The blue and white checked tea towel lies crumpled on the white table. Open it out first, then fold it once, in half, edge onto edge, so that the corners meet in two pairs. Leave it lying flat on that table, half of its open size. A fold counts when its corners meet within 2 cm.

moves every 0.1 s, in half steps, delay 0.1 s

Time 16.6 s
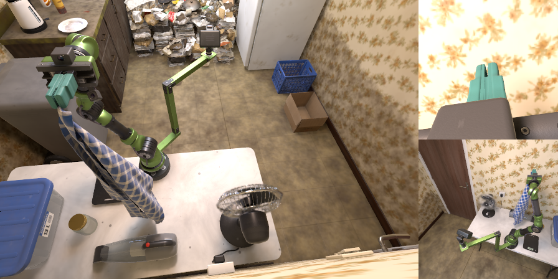C557 R434568313520483404402491481002e391649380

hold
hold
hold
hold
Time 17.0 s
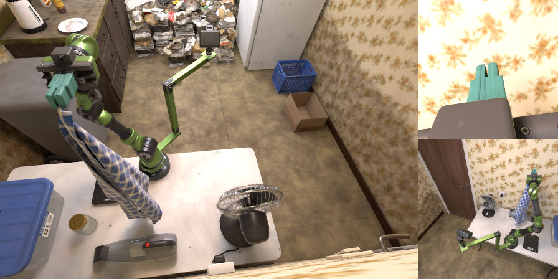C557 R434568313520483404402491481002e391649380

hold
hold
hold
hold
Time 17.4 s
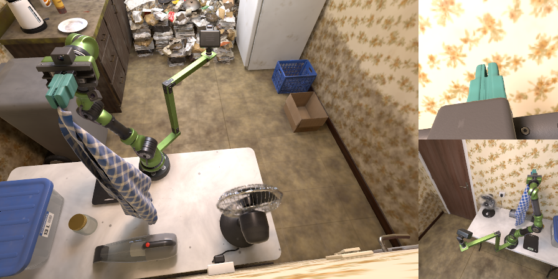C557 R434568313520483404402491481002e391649380

hold
hold
hold
hold
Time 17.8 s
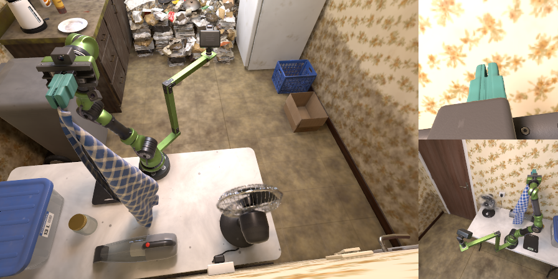C557 R434568313520483404402491481002e391649380

hold
hold
hold
hold
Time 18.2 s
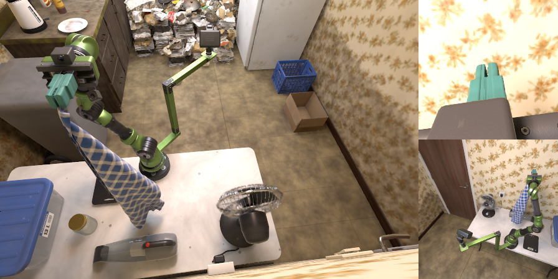C557 R434568313520483404402491481002e391649380

hold
hold
hold
hold
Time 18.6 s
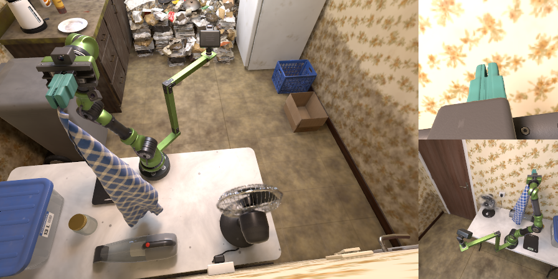C557 R434568313520483404402491481002e391649380

hold
hold
hold
hold
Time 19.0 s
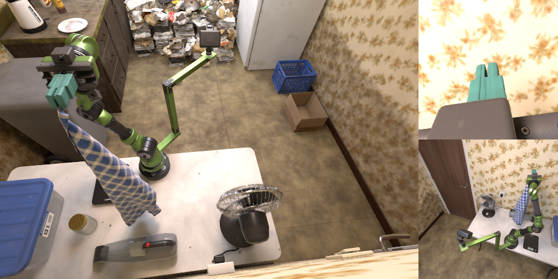C557 R434568313520483404402491481002e391649380

hold
hold
hold
hold
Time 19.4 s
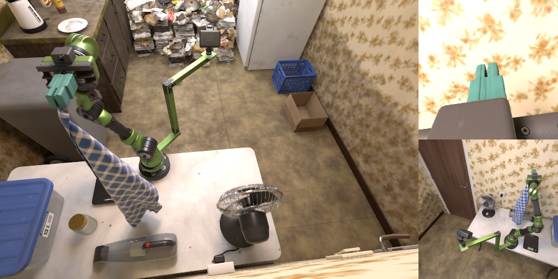C557 R434568313520483404402491481002e391649380

hold
hold
hold
hold
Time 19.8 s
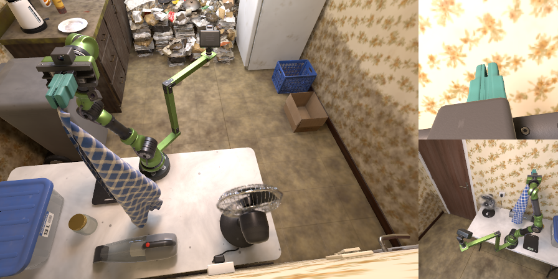C557 R434568313520483404402491481002e391649380

hold
hold
hold
hold
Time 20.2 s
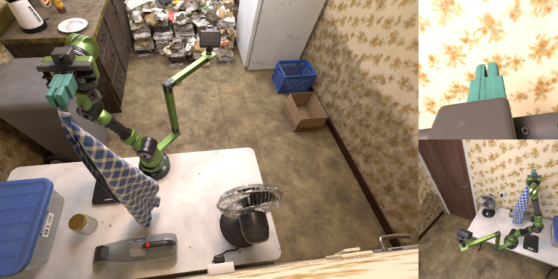C557 R434568313520483404402491481002e391649380

hold
hold
hold
hold
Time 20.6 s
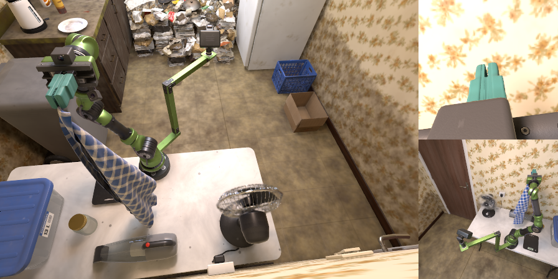C557 R434568313520483404402491481002e391649380

hold
hold
hold
hold
hold
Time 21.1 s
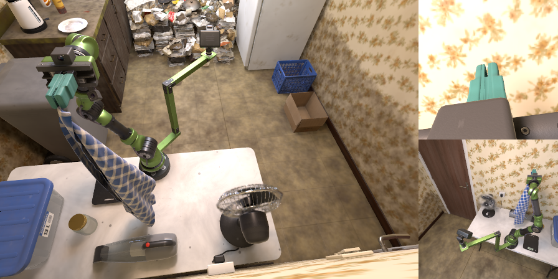C557 R434568313520483404402491481002e391649380

hold
hold
hold
hold
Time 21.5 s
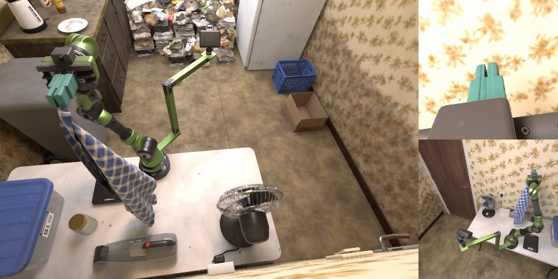C557 R434568313520483404402491481002e391649380

hold
hold
hold
hold
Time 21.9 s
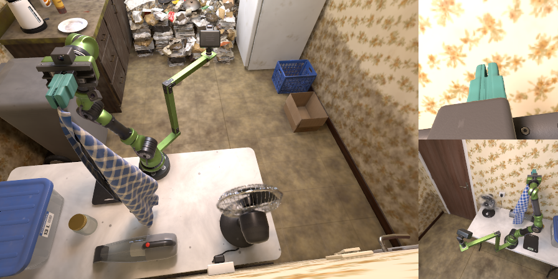C557 R434568313520483404402491481002e391649380

hold
hold
hold
hold
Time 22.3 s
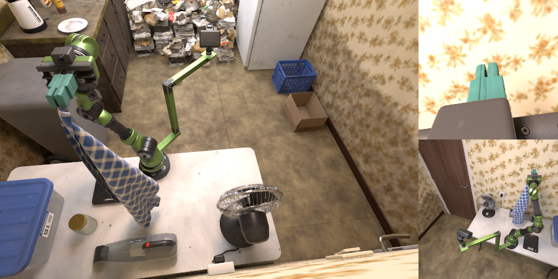C557 R434568313520483404402491481002e391649380

hold
hold
hold
hold
